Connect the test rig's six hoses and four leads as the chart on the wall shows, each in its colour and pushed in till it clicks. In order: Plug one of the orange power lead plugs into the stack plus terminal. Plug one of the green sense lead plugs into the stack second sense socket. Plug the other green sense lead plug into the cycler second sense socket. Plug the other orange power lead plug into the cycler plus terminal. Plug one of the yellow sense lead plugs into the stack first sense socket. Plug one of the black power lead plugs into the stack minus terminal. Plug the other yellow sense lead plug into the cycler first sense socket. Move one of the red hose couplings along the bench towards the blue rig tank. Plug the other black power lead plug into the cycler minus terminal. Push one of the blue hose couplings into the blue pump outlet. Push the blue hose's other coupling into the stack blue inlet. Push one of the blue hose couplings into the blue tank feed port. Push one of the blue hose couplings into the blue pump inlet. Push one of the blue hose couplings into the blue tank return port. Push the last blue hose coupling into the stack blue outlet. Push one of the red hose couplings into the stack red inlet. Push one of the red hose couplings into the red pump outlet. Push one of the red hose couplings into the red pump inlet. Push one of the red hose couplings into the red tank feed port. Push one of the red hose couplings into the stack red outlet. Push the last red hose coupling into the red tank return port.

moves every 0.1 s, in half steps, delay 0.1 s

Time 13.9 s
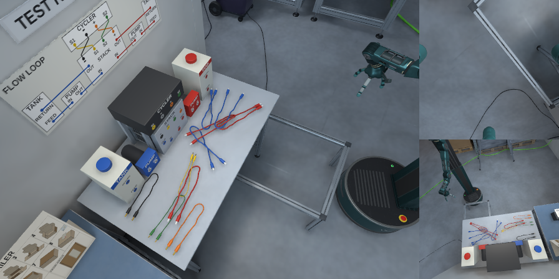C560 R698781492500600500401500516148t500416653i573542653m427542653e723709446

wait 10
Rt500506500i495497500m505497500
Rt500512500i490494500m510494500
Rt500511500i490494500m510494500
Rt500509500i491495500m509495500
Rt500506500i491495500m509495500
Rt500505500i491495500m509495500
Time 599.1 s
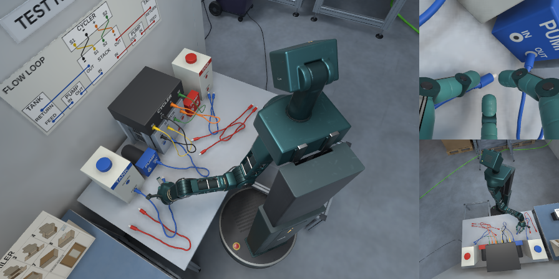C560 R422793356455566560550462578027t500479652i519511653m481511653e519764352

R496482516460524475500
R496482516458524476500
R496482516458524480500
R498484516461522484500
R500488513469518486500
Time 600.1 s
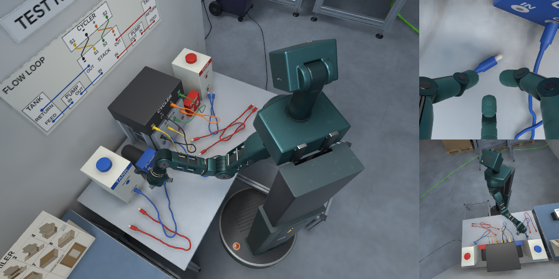C560 R422788360492597523566488574029t500477652i520511652m480511653e499755360

R499504502
R497522507
R496544516500498500500
R496556518
R494556515
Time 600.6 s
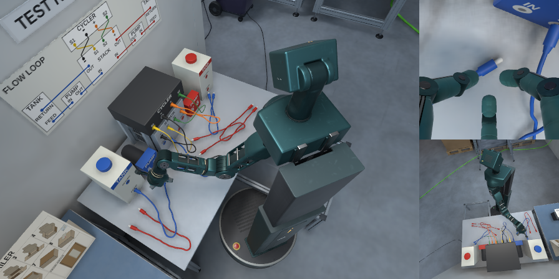C560 R422792362492597524566487574029t500477652i520511652m480511653e500756360

R497550507
R501542503
R502524501
R500508500t500502500m503498500
R501506498502498501500t500504500m504498500
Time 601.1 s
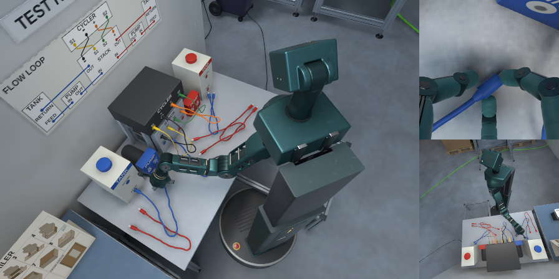C560 R421803364491597524565487575029t500477652i521512652m481511652e502757361

R501506496m504498500
R501506496504500500500t500504501m504498500
R501508496504500500500t500504501i499500500m501499500
Rt500504501m499500500
R504508500t500501499i495497498m504498498
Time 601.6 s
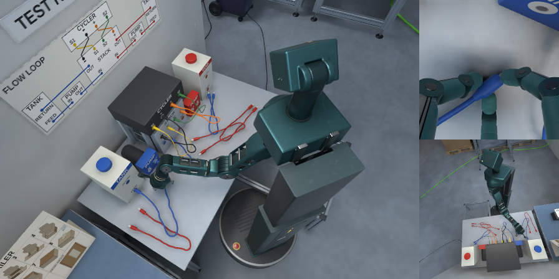C560 R421803363490596527565486575023t500483652i521512653m485509653e503757360

Rt500503497i491495496m509495495
R504508501503500499500t500504497i490495496m510494495
R505506498514500503500i491495497m509495496
R505506493529500509500i492496497
R505506491542502513500m508496497
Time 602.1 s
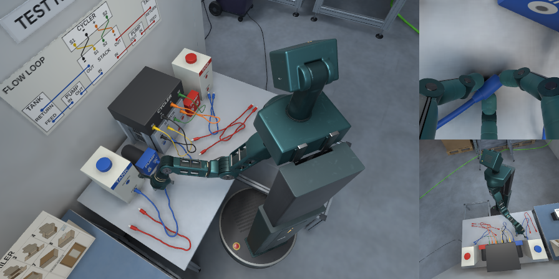C560 R421804363489594531565484574021t500484651i520511652m485508652e504758359

R505506491549502516500
R505508493553500518500
R504508495553500518500
R504508495544500514500
R503506497533500510500t500503499i498500500
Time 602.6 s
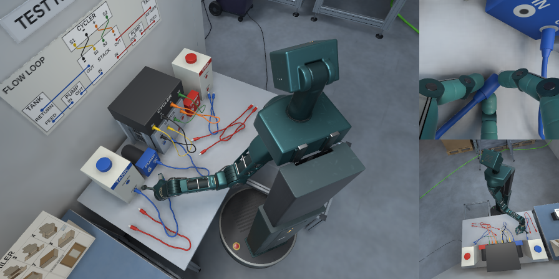C560 R421803362476571567570465562017t500484651i516509650m486508652e511761351

R503506499517500506500
R502504501506500502500
hold
hold
R502478501500498500500t500509496i492496496m514491492
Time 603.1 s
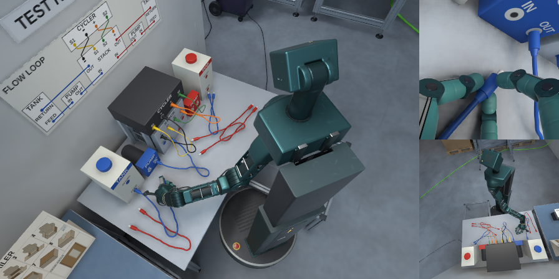C560 R422803362472558576572460557017t500484651i516509651m486508652e513762349

R501450503500494500500t500516491i483492490m522486485
R500424506500480500500i484492490m521486485
R503418510498466499500t500512494i488495494m517488489
R503432514499452497500t499513493i487494493m518488488
R501458520499444497500t499515492i485493492m520486486
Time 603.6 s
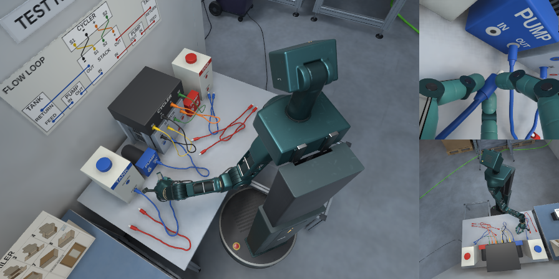C560 R422790363462559571563460567015t500485651i515509650m487507651e516763351

R501490522499440497500t499517491i483491490m522485484
R499514519498440499500t499518490i481490489m523484483
R489538519498452499500t499516491i485492491m520485485
R477552521498466499500t499512494i489495494m516487489
R468550522500482500500t499512494i489495494m516487489
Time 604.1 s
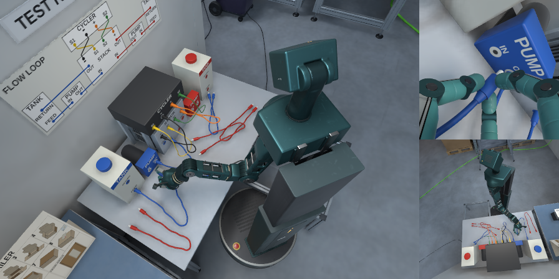C560 R420789367434561544522461589015t500485651i515508650m487507651e525767359

R469536520500492500500t499514493i487494493m518485487
R481518512t499516491i484492491m520484485
Rt499515492i486493492m519485486
Rt499512494i490495495m516486489
Rt499512494i490495495m516486489
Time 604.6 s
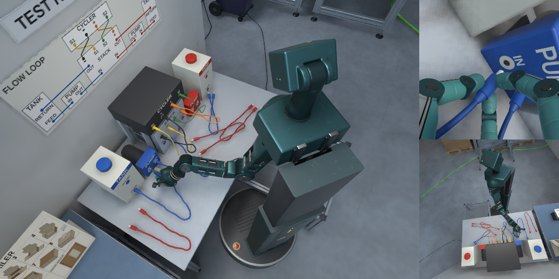C560 R414797371430561537514461591015t500485651i515509650m487507651e522766361

Rt499512494i490495495m516486489
Rt499513494i490495495m516485489
R493500502498500495500t499513494i490495495m516485489
R485500507490500486500t499513493i490496495m516485488
R481498510488498485500t499513493i491496495m516485488
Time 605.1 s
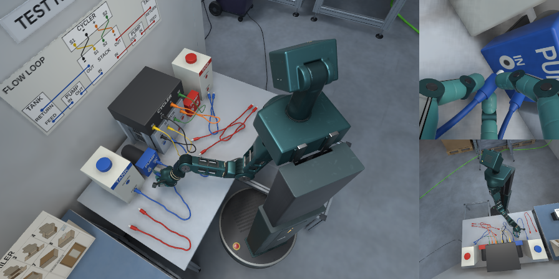C560 R414797371431562537514461591015t500485651i515509651m487507651e521765361

R483498511492498488500t499513493i491496495m516485488
R486500508t499513493i491496495m516484488
R489500507t499513493i491496496m516484488
R490500505t499513493i491496496m516484488
R490498505t499513493i492496496m516484488
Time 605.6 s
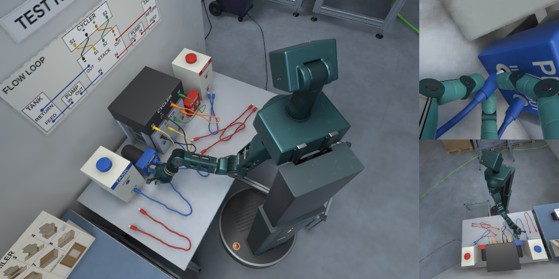C560 R410797373436570533510466593015t500485651i515509651m487507651e513763363

R492500505t499513493i492496496m516484487
Rt499515492i489495495m518483486
Rt499517491i487493493m521481484
R495500502t499519489i485492491m523480481
Rt499519489m523480481
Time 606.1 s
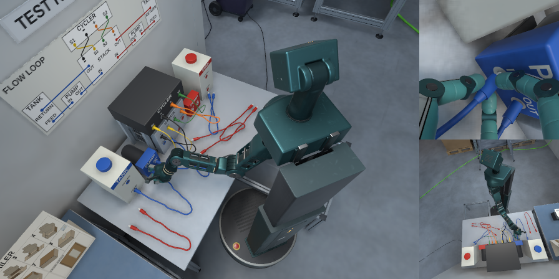C560 R409797373436570533510466593014t500485651i515509650m487507651e512762363

R497502503504500506500t499524485i479489487m528477475
R497502501509500516500t499525484i478488486m530477473
R500500500514502526500t499525484i478488485m530476472
R500500500517500534500t498525484i478488485m530476473
R500498500517500534500t498525484i478488485m528477474
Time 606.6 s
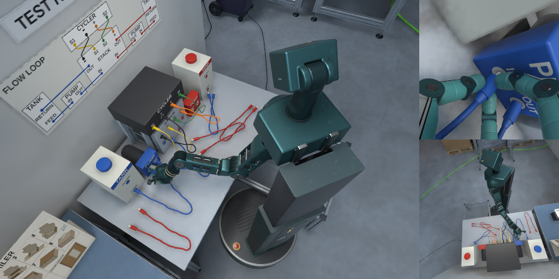C560 R409797373430562537514462591014t500486650i514508650m487507651e517764362

R500494500517500530500t498524485i478488486m528477475
R497490501513500522500t498523485i479489485m528477474
R490490505t498523486i479489485m528477475
R482488508t498523486i479489485m528477475
R478488513t498524485i479489485m528477475
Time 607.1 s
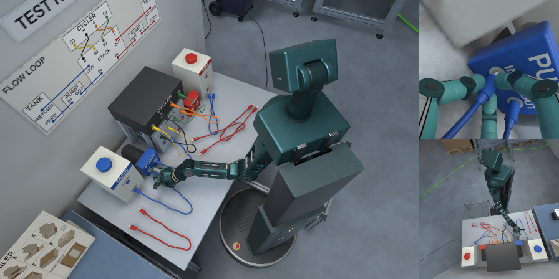C560 R409798373420543542522455587013t500486650i513508651m488507650e525766361

R473488516t498524485i480489485m527476475
R475492514t498523486i481490487m527476476
R476494512t498523486i482491487m527476476
R478494509i475486479m530483477
hold
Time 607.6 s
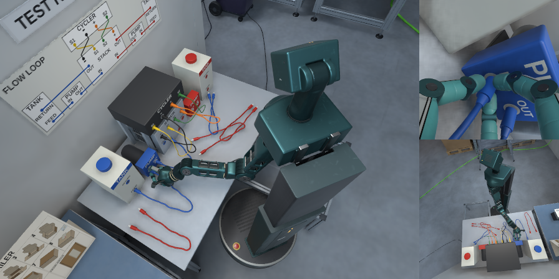C560 R406797375420542542522455587012t500486650i512507650m488507650e522766361

R483492506
R484490509
R486490510
R485492512
R487494512
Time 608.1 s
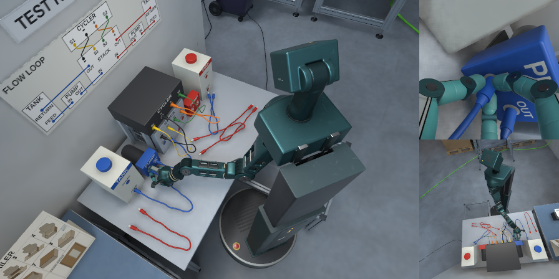C560 R406797375420542542522455587012t500486650i512507650m487507650e522766361

R487496512
R485498512
R484498509
R483498506
hold
